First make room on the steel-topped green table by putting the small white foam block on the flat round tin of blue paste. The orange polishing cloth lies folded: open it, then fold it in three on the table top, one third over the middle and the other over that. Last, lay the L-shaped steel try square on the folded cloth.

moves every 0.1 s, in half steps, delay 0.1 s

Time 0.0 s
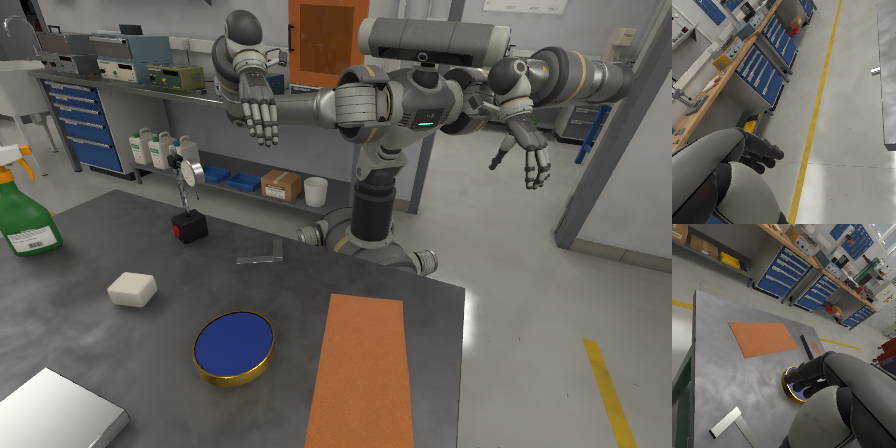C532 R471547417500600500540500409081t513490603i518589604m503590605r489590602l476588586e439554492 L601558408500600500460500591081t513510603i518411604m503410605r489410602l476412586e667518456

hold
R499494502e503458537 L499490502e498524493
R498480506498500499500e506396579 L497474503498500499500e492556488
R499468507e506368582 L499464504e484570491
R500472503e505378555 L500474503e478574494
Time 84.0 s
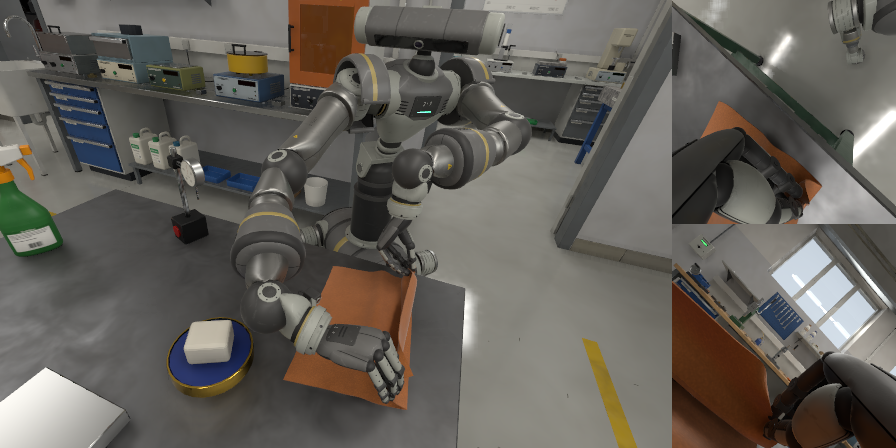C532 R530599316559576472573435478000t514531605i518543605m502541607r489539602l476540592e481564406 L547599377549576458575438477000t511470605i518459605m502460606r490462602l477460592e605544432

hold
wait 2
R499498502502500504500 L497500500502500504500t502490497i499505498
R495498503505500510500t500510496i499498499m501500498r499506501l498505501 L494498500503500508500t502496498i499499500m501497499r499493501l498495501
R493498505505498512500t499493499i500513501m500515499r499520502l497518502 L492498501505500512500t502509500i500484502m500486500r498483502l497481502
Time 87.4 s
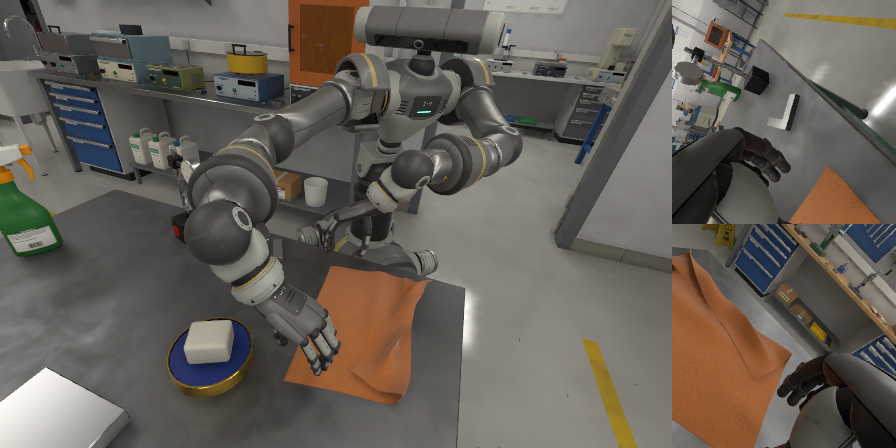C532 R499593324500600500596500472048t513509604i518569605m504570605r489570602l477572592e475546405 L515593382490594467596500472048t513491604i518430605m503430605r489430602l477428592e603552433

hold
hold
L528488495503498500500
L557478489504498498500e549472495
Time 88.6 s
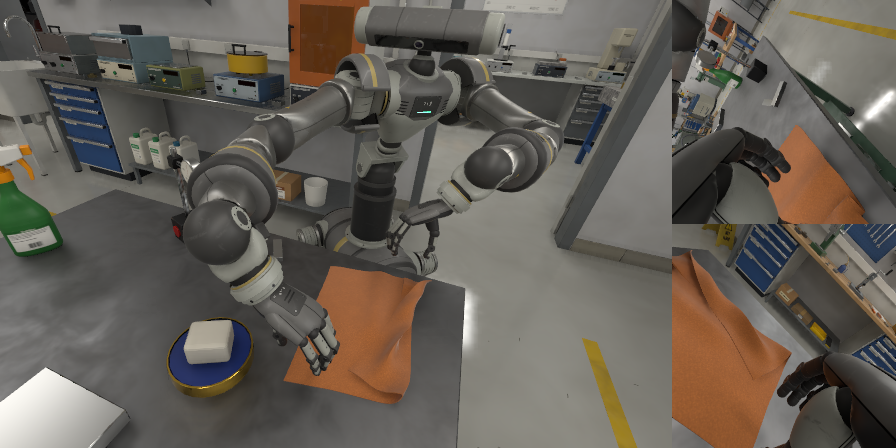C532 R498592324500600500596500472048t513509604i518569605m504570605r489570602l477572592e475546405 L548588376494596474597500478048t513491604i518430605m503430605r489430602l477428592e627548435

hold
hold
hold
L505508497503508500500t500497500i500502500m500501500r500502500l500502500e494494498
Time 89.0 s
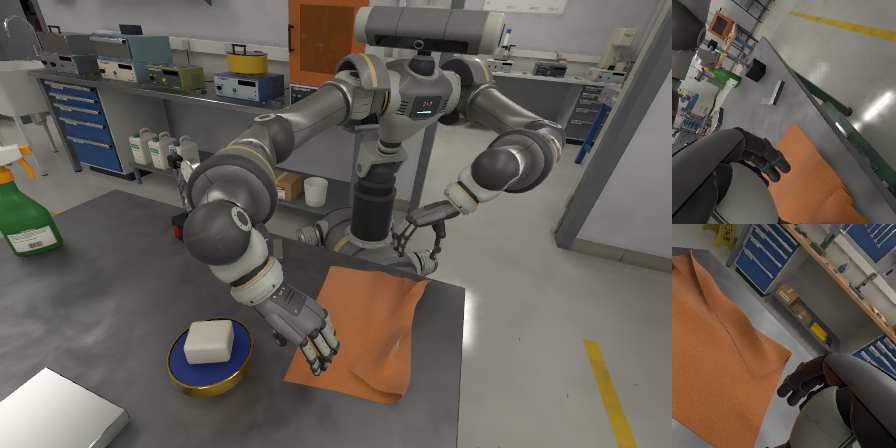C532 R498593324500600500596500472048t513509604i518569605m504570605r489570602l477572592e475546405 L549588376494597475597500478048t513491604i518430605m503430605r489430602l477428592e628548435

L511514494503518500500t500498500i500501500m500500501r500504500l500504500e485492495
L516520490503528500500t500494500i500503500m500501500e476502495
L519524490504534498500t500499500i500501500m500501500r500501500l500501500
L519528490504534498500t500499500r500501500l500501500
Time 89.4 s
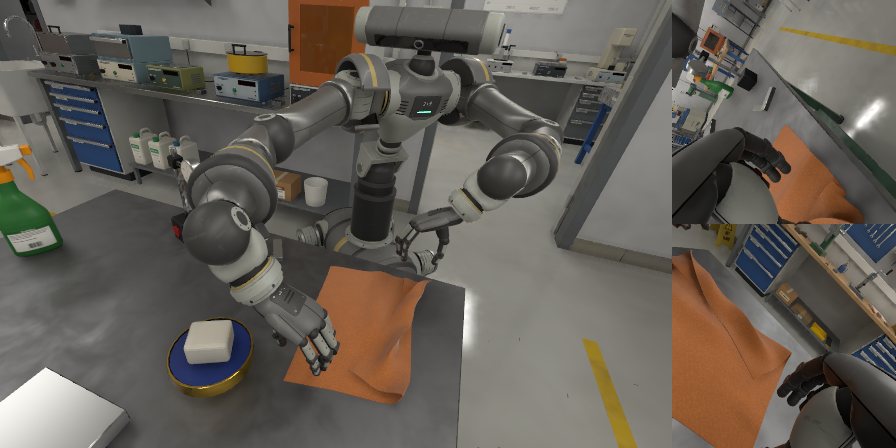C532 R498593324500600500596500472048t513509604i518569605m504570605r489570602l477572592e475546405 L551591375491597477594500465045t513489604i518432605m503430605r489433602l477432592e624547434

L519532490503532497500t500494500i500503500m500502500
L515536495503526497500t500499500i500501500m500501500
L508538497501518498500t500499500i500501500
L504538498t500503500m500502500
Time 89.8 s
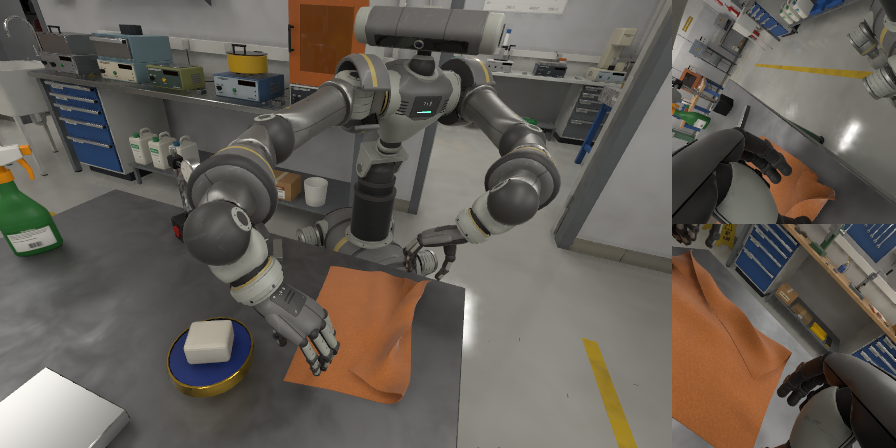C532 R498593324500600500596500472048t513509604i518569605m504570605r489570602l477572592e475546405 L555598373488598482583500444039t513484604i518434605m503432605r489434602l477433592e615550433

L501532498
L500518500
hold
hold
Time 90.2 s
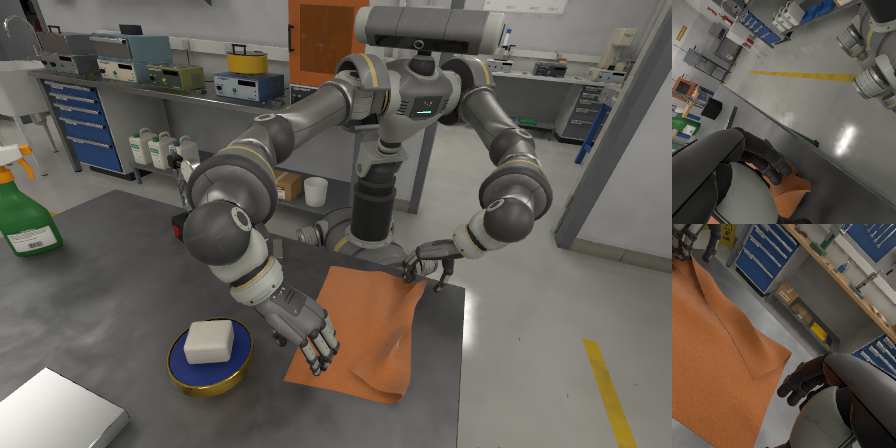C532 R498593324500600500596500472048t513509604i518569605m504570605r489570602l477572592e475546405 L556605373487598483581500441040t513487604i518434605m504434605r489434602l477433592e611553434

L501502498t500498500i500502500m500502500r500502500l500501500
Lt500495500i500505500m500505500r500505500l500505500
Lr500505500
Lt500496500i500505500m500505500r500505500l500505500
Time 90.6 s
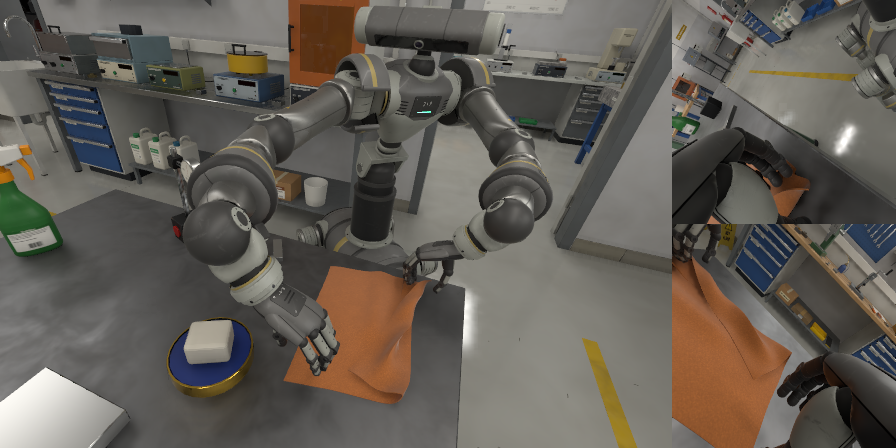C532 R498593324500600500596500472048t513509604i518569605m504570605r489570602l477572592e475546405 L556605373488598483581500441035t513484604i518437605m504437605r489437602l477435592e611553434

Lt500496500i500505500m500505500r500505500l500505500
Li500505500m500505500r500505500l500505500
Lt500496500i500505500m500505500r500505500l500505500
Lt500496500i500505500m500505500r500505500l500505500
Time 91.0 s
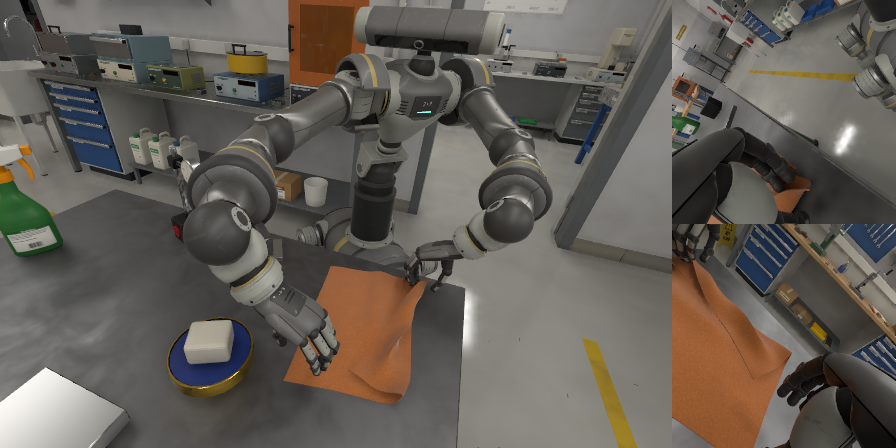C532 R498593324500600500596500472048t513509604i518569605m504570605r489570602l477572592e475546405 L556605373488598483581500441025t513480604i518443605m504443605r489443602l477441592e611553434

Li500505500m500505500r500505500l500505500
Lt500496500i500505500m500505500r500506500l500505500
Lt499496500i500505500m500505500r500506500l500505500
Lt499496500i500505500m500505500r500506500l500505500
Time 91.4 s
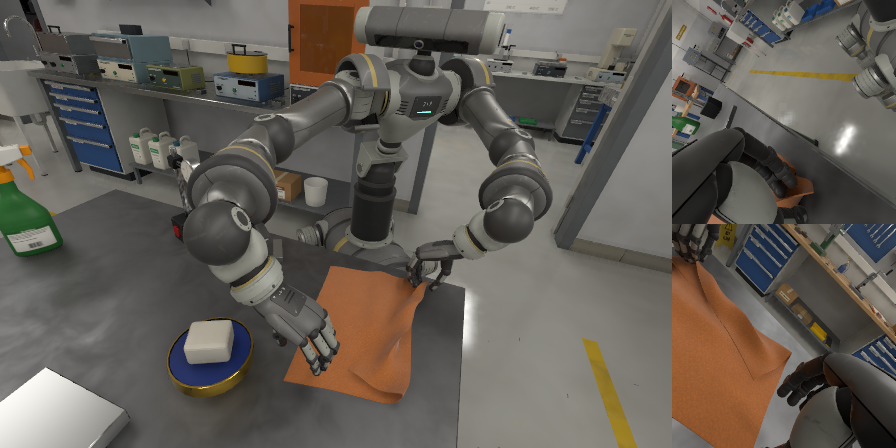C532 R498593324500600500596500472048t513509604i518569605m504570605r489570602l477572592e475546405 L556605373488598483581500441014t513476604i518449605m504449605r489450602l477448592e611553434

Lt500496500i500505500m500505500r500506500l500505500
Lt500496500i500505500m500505500r500506500l500505500
Lt500495500i500506500m500505500r500506500l500505500
Lt500495500i500506499m500505500r500506500l500506500
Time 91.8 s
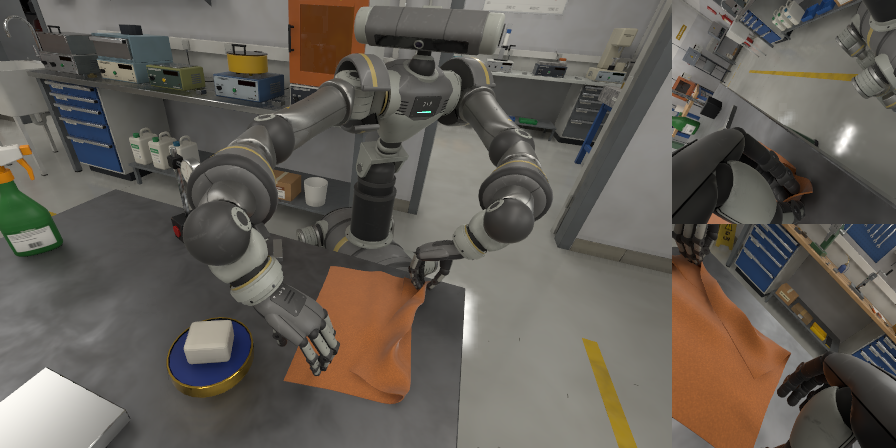C532 R498593324500600500596500472048t513509604i518569605m504570605r489570602l477572592e475546405 L556605373488598483581500441004t513471604i518455606m504455605r489457603l477454592e611553434

Lt500495500i500506499m500505500l500506500
Lt500495500i500505498m500505500
Lt500494499
Li499504499m500503499
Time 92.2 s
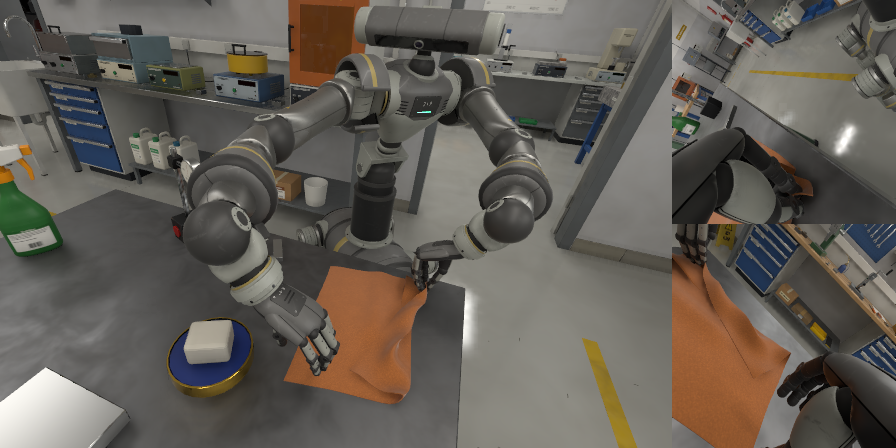C532 R498593324500600500596500472048t513509604i518569605m504570605r489570602l477572592e475546405 L556605373488598483581500441000t512470606i518459605m503459607r489462603l477460592e611553434

Lt501487496i499506497m500504497
Lt502481493i498509496m501506496
Lt502480492i498511495
hold
